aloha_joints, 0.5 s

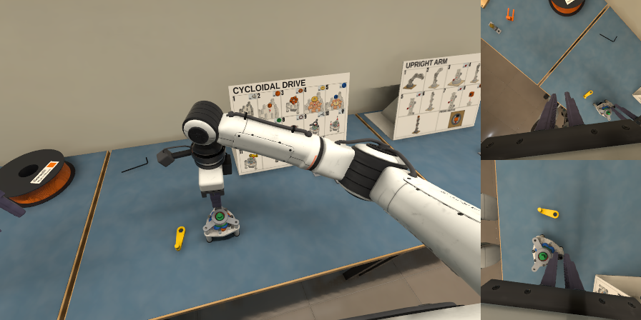R joints 64 8 -71 87 63 -102 162, 441 10 96, 0 0 -100, 100 -1 0, 15. L joints 109 73 -83 125 -70 107 -70, 330 311 305, 0 0 -100, 82 -58 0, 21. Torso joints 388. Base. Head -9 48. Camera 148 -12 575, 66 -10 -74, -15 -99 0
[1.904, 1.282, -1.455, 2.180, -1.228, 1.868, -1.230, 0.16, 1.114, 0.140, -1.244, 1.520, 1.092, -1.775, 2.833, 0.12, 0.388, 0.000, 0.000, 0.000, -0.149, 0.839]

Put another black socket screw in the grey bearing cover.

[1.904, 1.282, -1.455, 2.180, -1.229, 1.868, -1.230, 0.16, 1.131, 0.133, -1.228, 1.521, 1.113, -1.808, 2.838, 0.12, 0.388, 0.000, 0.000, 0.000, -0.151, 0.838]
